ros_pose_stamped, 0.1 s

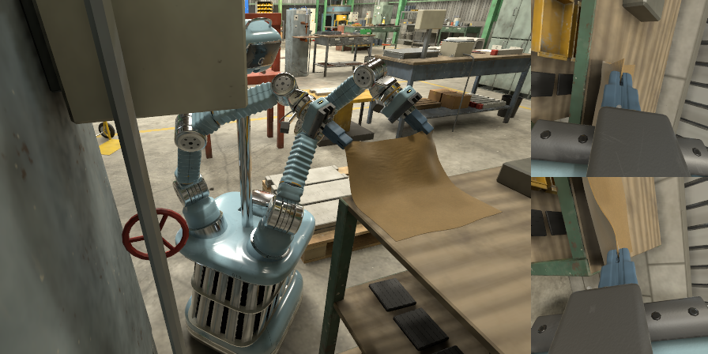R 131 395 1020, 26 85 -45, 35 35 87, 2. L -48 575 1023, 18 79 -58, 46 46 76, 2. Camera 860 537 1311, -78 -39 -48, -45 89 -1
right_pose: {position: {x: 0.1310, y: 0.3947, z: 1.0205}, orientation: {x: 0.223, y: 0.822, z: 0.523, w: 0.015}}
right_gripper: {position: 0.0019}
left_pose: {position: {x: -0.0482, y: 0.5748, z: 1.0227}, orientation: {x: -0.253, y: -0.853, z: -0.456, w: 0.027}}
left_gripper: {position: 0.0019}

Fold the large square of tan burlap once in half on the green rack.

right_pose: {position: {x: 0.1377, y: 0.4018, z: 1.0193}, orientation: {x: 0.223, y: 0.823, z: 0.523, w: 0.014}}
right_gripper: {position: 0.0000}
left_pose: {position: {x: -0.0424, y: 0.5815, z: 1.0213}, orientation: {x: -0.253, y: -0.853, z: -0.455, w: 0.027}}
left_gripper: {position: 0.0001}
